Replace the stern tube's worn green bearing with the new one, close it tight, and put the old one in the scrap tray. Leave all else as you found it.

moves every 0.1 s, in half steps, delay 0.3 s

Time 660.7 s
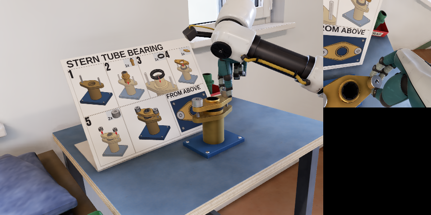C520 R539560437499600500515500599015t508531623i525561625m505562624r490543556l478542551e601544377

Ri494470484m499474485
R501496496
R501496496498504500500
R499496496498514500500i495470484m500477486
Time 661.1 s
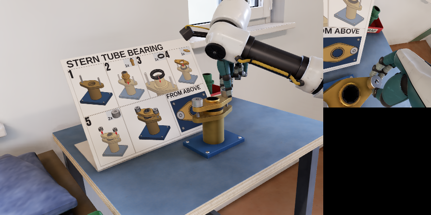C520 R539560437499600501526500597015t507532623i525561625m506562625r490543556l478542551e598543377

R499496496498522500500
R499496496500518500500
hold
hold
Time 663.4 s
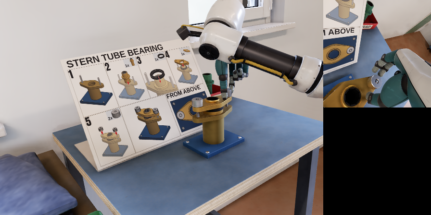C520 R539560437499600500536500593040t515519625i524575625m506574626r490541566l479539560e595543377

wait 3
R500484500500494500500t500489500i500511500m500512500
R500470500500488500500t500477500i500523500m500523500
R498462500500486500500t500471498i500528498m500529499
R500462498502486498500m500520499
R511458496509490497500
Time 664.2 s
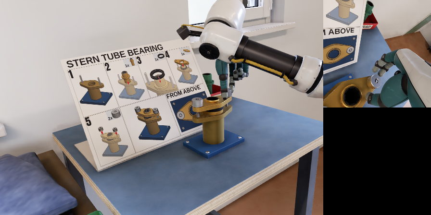C520 R539559437499600500535500594046t515517625i524578626m506577626r490541566l479539560e595543377

R522454491517494496500
R526452490523496495500
R526452490525496494500
R526450492525496494500
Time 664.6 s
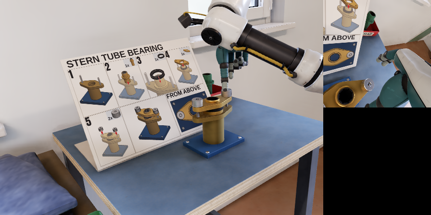C520 R540551437500600502526498596096t515489623i524605624m506606625r490541566l479539560e595542378

R526450492523498493500
R523452493523498493500
R524452491523496493500
R526454492523496495500
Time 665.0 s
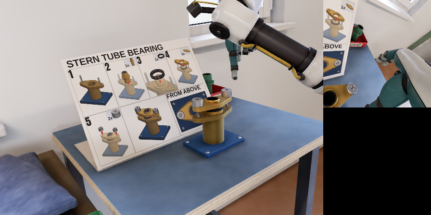C520 R545541436503598519523480595096t515488623i524605624m506606625r490541566l479539560e596544372

R523456493521496495500
R513472494515498496500
R505488497
hold
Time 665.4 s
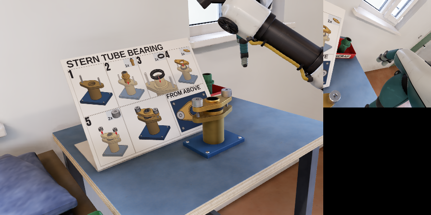C520 R551532435507593535519464591096t515488623i524605624m506606625r490541566l479539560e598545366

hold
hold
hold
R498498498
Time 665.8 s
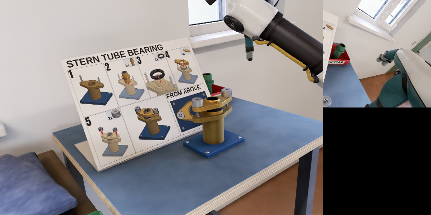C520 R553528435508591541518458589096t515488623i524605624m506606625r490541566l479539560e599545364

hold
R498498498
hold
hold
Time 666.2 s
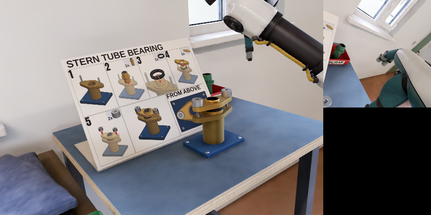C520 R553528435508591541518458589096t515488623i524605624m506606625r490541566l479539560e598545364

hold
hold
hold
hold
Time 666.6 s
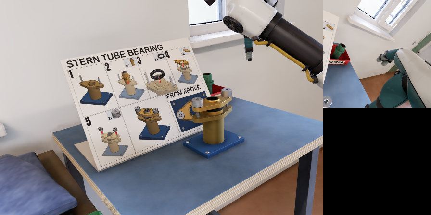C520 R552528435508591541518458589096t515488623i524605624m506606625r490541566l479539560e598545364

hold
hold
hold
hold
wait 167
done
